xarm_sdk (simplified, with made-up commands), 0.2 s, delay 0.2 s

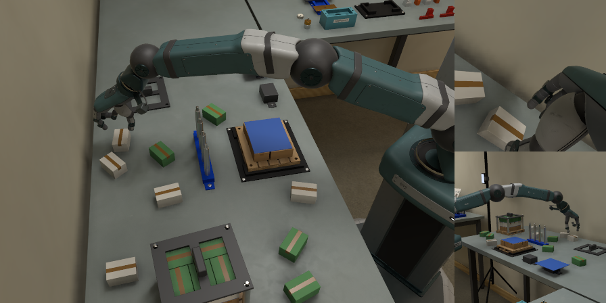R 532 -635 68, -9 -8 -99, 71 -71 0, 35, tips 15 13 124, 15 81 125, 7 43 74. Base. Camera 827 124 769, -46 -51 -72, -74 67 -1
arm.set_servo_cartesian([532.1, -634.7, 67.8, -179.9, 6.9, 45.1])
arm.set_gripper_position(306)
arm.move_thumb(15.0, 12.6, 124.3)
arm.move_index(15.3, 80.9, 125.2)
arm.move_middle(6.6, 43.3, 73.7)
base.move(0.0, 0.0, 0.0)

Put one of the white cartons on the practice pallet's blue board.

arm.set_servo_cartesian([532.2, -635.6, 37.4, -180.0, 6.8, 45.2])
arm.set_gripper_position(286)
arm.move_thumb(15.0, 15.6, 124.3)
arm.move_index(15.3, 78.4, 125.2)
arm.move_middle(6.6, 43.4, 72.9)
